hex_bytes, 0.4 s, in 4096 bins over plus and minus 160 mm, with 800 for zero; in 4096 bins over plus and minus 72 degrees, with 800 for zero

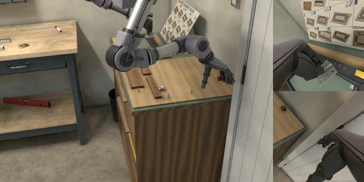R 318 670 1186, 2 100 -9, 92 2 39, 96, tips 15 -12 123, 26 105 124, 5 106 125, -16 106 122, -40 102 103. L 56 718 1984, 6 100 -4, -40 -2 -91, 0, tips 15 -40 124, 21 -53 125, 5 -51 125, -12 -43 56, -28 -41 50. Base. Camera 843, -2 51 86, 100 4 0

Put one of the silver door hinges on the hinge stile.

8008008008008008000008008008008008008008008008008008008008008008007AD62E8327F77E29C4FFB800800800800800800800800800800800800800800800800800800
